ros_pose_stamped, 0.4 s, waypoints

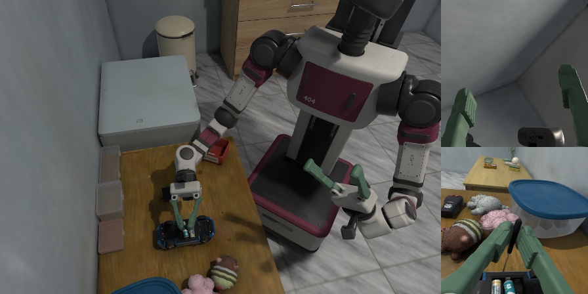R 555 -186 133, 79 58 -20, 57 -82 -11, 6. L 389 87 413, 18 -66 73, 22 75 62, 100. Camera 827 75 909, -56 -33 -76, -53 84 3
right_pose: {position: {x: 0.5548, y: -0.1861, z: 0.1328}, orientation: {x: -0.750, y: -0.197, z: -0.589, w: 0.230}}
right_gripper: {position: 0.0064}
left_pose: {position: {x: 0.3893, y: 0.0866, z: 0.4127}, orientation: {x: 0.345, y: 0.123, z: -0.074, w: 0.927}}
left_gripper: {position: 0.1000}

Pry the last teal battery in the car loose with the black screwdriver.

right_pose: {position: {x: 0.5594, y: -0.1880, z: 0.1196}, orientation: {x: -0.718, y: -0.272, z: -0.553, w: 0.322}}
right_gripper: {position: 0.0069}
left_pose: {position: {x: 0.3892, y: 0.0866, z: 0.4126}, orientation: {x: 0.345, y: 0.123, z: -0.074, w: 0.927}}
